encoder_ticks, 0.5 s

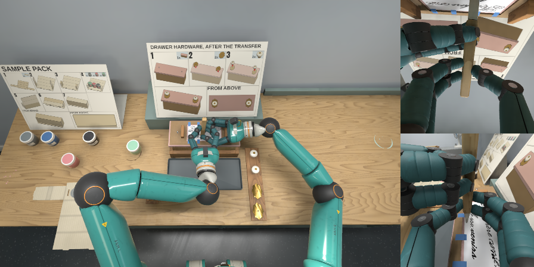R joints 98 48 -46 79 134 -51 31, 607 65 175, 0 98 -20, 100 0 0, 8, tips 0 -13 144, 12 13 144, -12 12 145. L joints 150 56 -105 127 -146 89 -156, 602 67 226, 98 4 -20, -3 100 2, 10, tips 0 14 145, 12 -13 146, -12 -14 145. Torso joints 333. Base. Camera 248 77 956, 42 0 -91, 0 -100 0
3164,2594,1524,2945,3578,1473,2406,8,0,-13,144,12,13,144,-12,12,145,3759,2680,852,3490,383,3060,275,10,0,14,145,12,-13,146,-12,-14,145,333,0,0,2048

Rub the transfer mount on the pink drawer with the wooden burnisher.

3139,2634,1546,2949,3602,1436,2380,0,0,9,133,12,-9,134,-12,-6,137,3754,2611,867,3437,403,3073,282,0,0,-12,131,12,8,136,-12,7,136,333,0,0,2048
